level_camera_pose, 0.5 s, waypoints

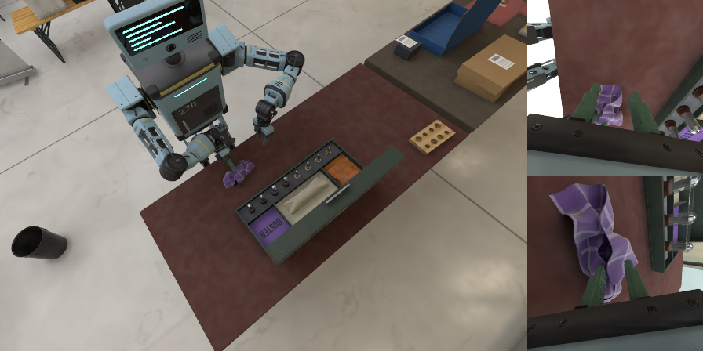R -270 1182 647, 45 67 -59, 41 -74 -53, 28. L -104 1088 763, -16 98 -13, 61 0 -79, 44. Base. Camera 2036, -8 89 45, 100 9 0
R432795412545567441541426447028 L474772441484598487561500421044 B500500500

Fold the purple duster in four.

R434797410545567441541426447028
